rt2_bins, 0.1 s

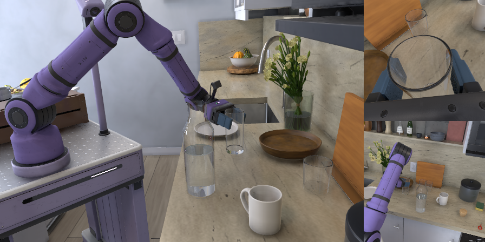R 676 455 169, 96 4 -27, 4 -100 0, 62. Camera 1348 -311 511, -74 59 -31, 64 77 -6

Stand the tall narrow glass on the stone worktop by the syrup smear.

0 116 132 126 128 128 143 113
